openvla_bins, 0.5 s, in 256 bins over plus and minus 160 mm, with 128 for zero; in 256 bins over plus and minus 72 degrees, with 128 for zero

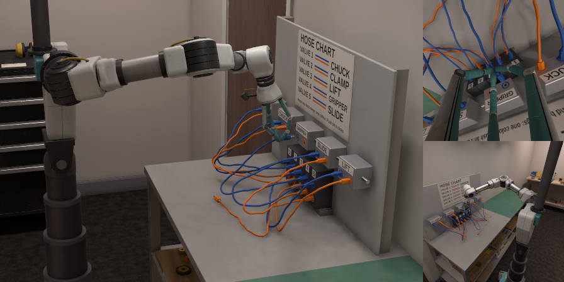R 230 -10 2365, 26 88 41, 67 -46 58, 3, tips 0 -5 199, 11 5 197, -5 3 198. Base. Camera 1025, 1 -94 -34

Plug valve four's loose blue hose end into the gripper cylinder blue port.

134 128 129 128 130 129 0 128 128 128 128 128 128 128 128 128 128 128 128
